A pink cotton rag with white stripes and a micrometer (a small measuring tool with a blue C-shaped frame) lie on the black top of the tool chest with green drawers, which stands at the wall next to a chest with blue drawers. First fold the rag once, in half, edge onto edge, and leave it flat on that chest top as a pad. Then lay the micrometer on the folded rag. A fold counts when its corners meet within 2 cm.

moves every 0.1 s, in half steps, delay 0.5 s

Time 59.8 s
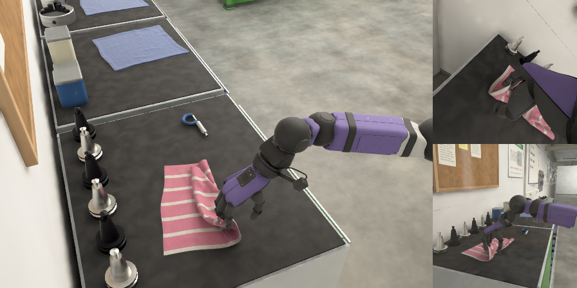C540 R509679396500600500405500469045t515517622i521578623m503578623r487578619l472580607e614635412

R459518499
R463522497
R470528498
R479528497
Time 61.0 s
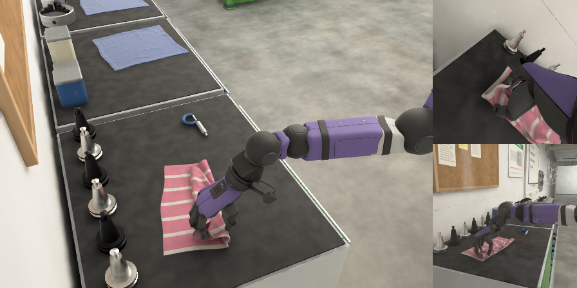C540 R494687395500600499405500470045t515517622i521578623m503578623r487578619l472580607e600628411

Ri501516496
Ri501515495
Ri501512495
Ri500510496
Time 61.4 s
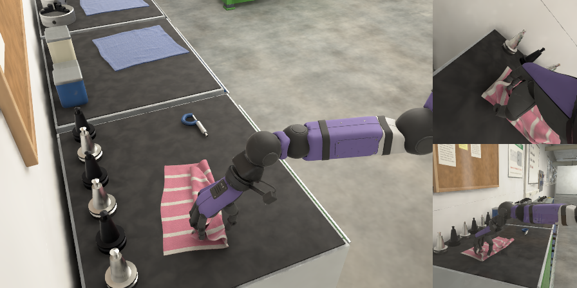C540 R494687395500600499405500470051t515517622i521589623m503578623r487578619l472580607e601628411

hold
hold
hold
R502484501
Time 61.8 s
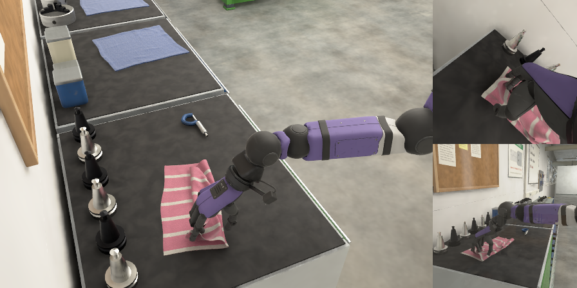C540 R494687395500600499405500470061t515517622i522609617m503578623r487578619l472580607e601628411

R504468501
R507456501
R508458499501500498500
R504472501
